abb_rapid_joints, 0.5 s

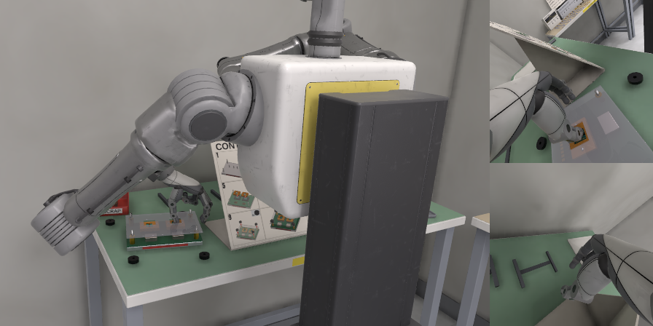R joints 98 44 -95 102 -107 96 -47, 584 -141 217, 0 0 -100, 56 -83 0, 24, tips 14 23 134, 16 79 135, 7 47 80, -11 44 71. L joints 27 39 -38 122 77 -80 -40, 463 98 49, -2 -4 -100, 22 97 -4, 58, tips 13 -14 134, 26 -88 135, 7 -89 135, -11 -45 64. Torso joints 814. Base. Camera -638 564 589, 83 -48 -30, -49 -87 4
T_ROB_R: MoveAbsJ [98.1,44.4,-95.0,101.9,-106.5,95.7,-46.9], vmax, fine, tool0;
T_ROB_R: g_MoveTo 24.0;
T_ROB_R: Set_thumb [14.0,22.6,133.7];
T_ROB_R: Set_index [16.4,78.5,135.1];
T_ROB_R: Set_middle [6.9,47.0,80.2];
T_ROB_R: Set_ring [-10.8,43.6,71.5];
T_ROB_L: MoveAbsJ [27.0,39.0,-37.7,121.6,77.2,-80.1,-40.4], vmax, fine, tool0;
T_ROB_L: g_MoveTo 58.5;
T_ROB_L: Set_thumb [12.6,-13.8,133.6];
T_ROB_L: Set_index [25.8,-88.2,135.3];
T_ROB_L: Set_middle [7.4,-88.8,135.4];
T_ROB_L: Set_ring [-10.8,-45.0,64.1];
Set_torso [813.9];
Set_base [0.0,0.0,0.0];

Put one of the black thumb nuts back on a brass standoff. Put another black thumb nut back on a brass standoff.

T_ROB_R: g_MoveTo 24.1;
T_ROB_R: Set_thumb [14.2,22.5,133.7];
T_ROB_R: Set_index [16.3,78.6,135.1];
T_ROB_R: Set_middle [6.9,46.4,79.7];
T_ROB_R: Set_ring [-10.8,43.6,71.6];
T_ROB_L: MoveAbsJ [27.9,40.4,-36.0,123.7,79.2,-81.1,-38.2], vmax, fine, tool0;
T_ROB_L: g_MoveTo 56.3;
T_ROB_L: Set_thumb [12.6,-14.0,134.1];
T_ROB_L: Set_index [25.9,-87.4,135.3];
T_ROB_L: Set_middle [7.1,-86.9,135.2];
T_ROB_L: Set_ring [-10.7,-43.5,71.2];
Set_base [0.0,0.1,0.0];
